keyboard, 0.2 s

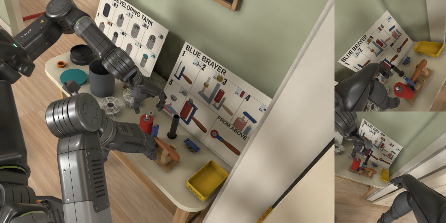R -18 578 398, 0 100 0, 89 0 46, 96, tips 15 -12 123, 21 106 124, 4 106 125, -13 107 122, -28 104 102. L 40 709 686, 1 100 -1, -92 0 -38, 61, tips 15 -9 124, 24 -85 126, 6 -85 125, -10 -40 64, -21 -39 58. Base. Camera 887, 11 72 69, 99 -15 0

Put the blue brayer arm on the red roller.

L> d2 w1 e1 ring 0 0 1 little -1 0 1
